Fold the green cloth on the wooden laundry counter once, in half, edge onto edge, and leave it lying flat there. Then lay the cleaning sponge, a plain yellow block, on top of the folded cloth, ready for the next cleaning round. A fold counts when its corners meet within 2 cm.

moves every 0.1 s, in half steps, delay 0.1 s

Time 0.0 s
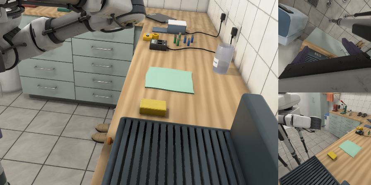C531 R436572337500600500437500578110e492534405

hold
R502500502
R505500505500498500500
R508500513500494500500
R511500520500492500500
R519500529500488500500
R526500538500484500500
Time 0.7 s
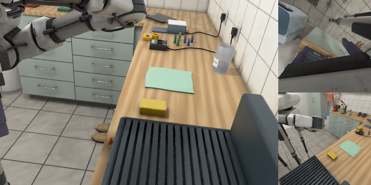C531 R438572339500600500434500576110e493534409

R530500548500482500500
R535498555500480500500
R540500562500476500500
R548500569502472500500
R551500577502468500500
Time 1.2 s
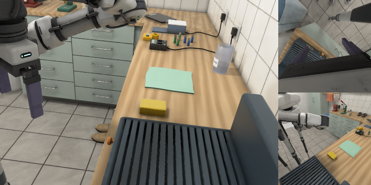C531 R448572355500600499420500560110e492538432

R553502579500468500500e463504619
R553502579500468500500
R553502581502468500500e441498615
R553502581502468500500e431496610
R553502581500466500500e420488604
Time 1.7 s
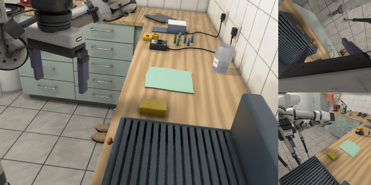C531 R462573376500600500406500534110e479539463

R554502583500466500500e418496594
R554504583502468500500e422502579
R554506583502468500500e416496568
R554504583500468500500
R554504583500468498500
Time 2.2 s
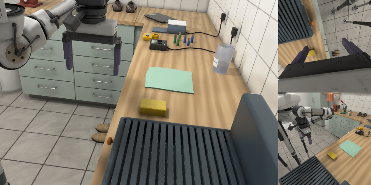C531 R475574396499600500400499507110e462539482

R555506580502468500500e431494539
R555506580502468500500e428476530
R553506581502466498460
R553506581500466498460
R555508580500468500460
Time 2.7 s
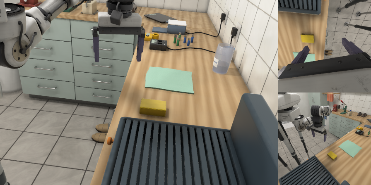C531 R490575417500600500403500477110e444539492

R553508579502468500500
R551508579502468500500
R553510579502468500460
R553512581500468498460
R553512581500466498471
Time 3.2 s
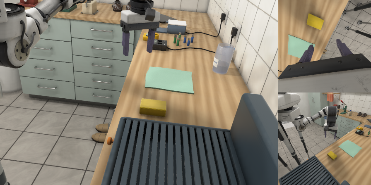C531 R504577439499600500414499449068e438542496

R554512583502466500500
R553514581502468500500
R553516581502468500500
R553516581502468498500
R553518579502468498500
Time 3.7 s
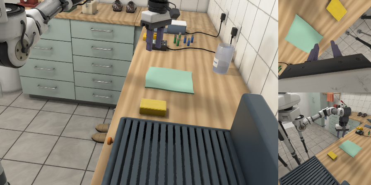C531 R518581461499600500434499425039e438543496

R553520579500468500500
R553522579500468500500
R551522577502468498500
R550524573502468498500
R545524568502472500500
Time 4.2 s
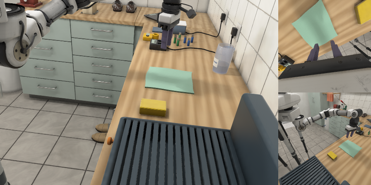C531 R532586483499600500459499409039e444546494

R540526560502474500500
R535526551500478498500
R531524542500482498500
R525520532502484500500
R520516525502488500500
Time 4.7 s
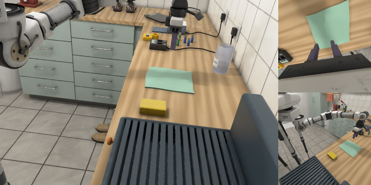C531 R542594500499600499483499402039e455550490

R513512518502492498500
R508508511500494498500
R505504507
hold
hold
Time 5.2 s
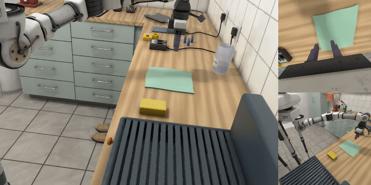C531 R545596504500600499489499401039e457551489

hold
R498506500
R498514502
R497526507
R497536509
R496548511500502500500
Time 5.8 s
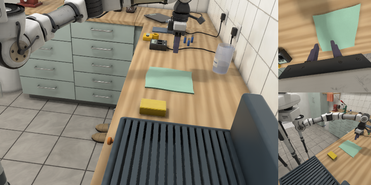C531 R545600505500600500489500401039e456554490

R498554511
R498556511500502500500
R497556509
R497552507
R499544504500502500500
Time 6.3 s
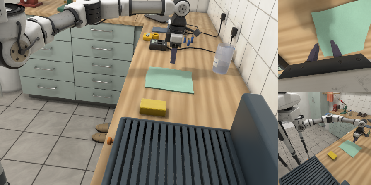C531 R544613507500600500487500401039e455559492

R498530502
R498518502
R500508502
hold
hold
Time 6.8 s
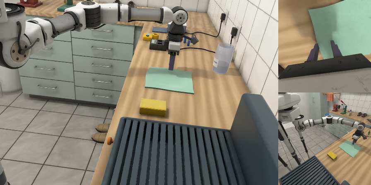C531 R544620508500600500487500401039e454563493

hold
R500502500
R500504500
R500508500
R500512500
R500514500
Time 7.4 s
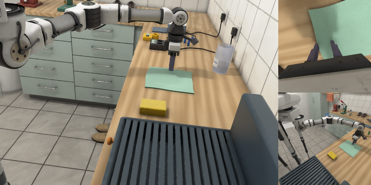C531 R544621508500600500486500401039e454564493

R500516500
R500516500
R500514502
R500510502
R500508502
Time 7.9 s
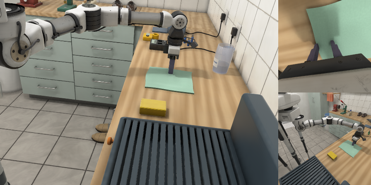C531 R544625508500600499486500401039e455565493

hold
hold
R500508502500500500496
hold
hold
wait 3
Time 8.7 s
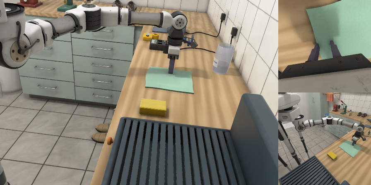C531 R544625508500600499486499401036e455566493

R500508500502500502495
hold
R500508500500500500500
hold
R500508502500500500496
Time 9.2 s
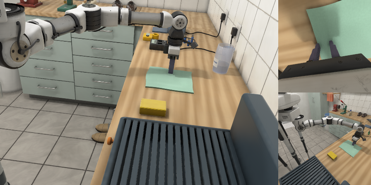C531 R544625508500600500487500401031e455565493

hold
hold
hold
R500508502500500500495
hold
hold
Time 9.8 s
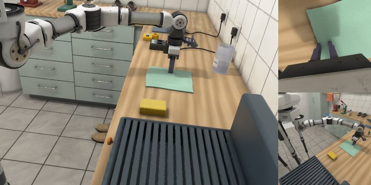C531 R544625508500600500486500401024e455565493

hold
R500508500500500500495
hold
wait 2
R498508500500500502494
hold
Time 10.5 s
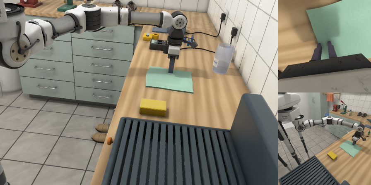C531 R544625508500600500486500401021e455566493

R500508502
hold
R498508502500500500496
hold
hold
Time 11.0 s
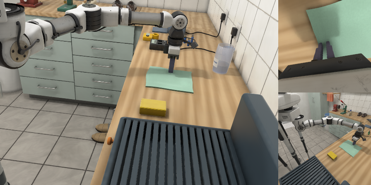C531 R544625508500600500486500401012e455565493

hold
R500508500500500500496
hold
hold
hold
R500508500500500502497
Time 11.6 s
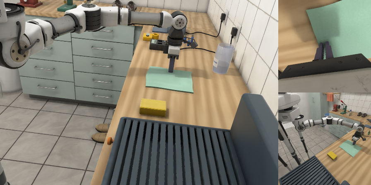C531 R544625508500600500486500401008e454565493

hold
R500508500500500500506
hold
hold
hold
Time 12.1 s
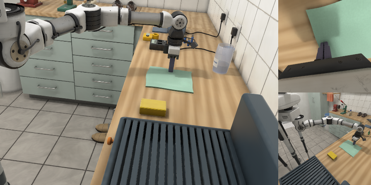C531 R544625508500600500486500401001e455565493

hold
R500508502500500500495
hold
hold
hold
hold
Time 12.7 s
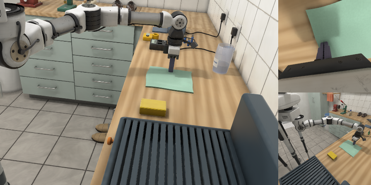C531 R544625508500600500486500401000e454565493

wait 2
R500506500
R500504500
R500498500498500502500
R500492500496500503540
R500490500498500500540
R500488500498500500540
R500488502498500500540
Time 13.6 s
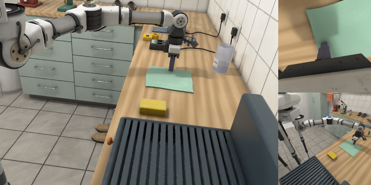C531 R544624508500600499486499401000e455565492

R500492502498500500540
R500498500500500500540
R500500500500500500527
R500500500
hold
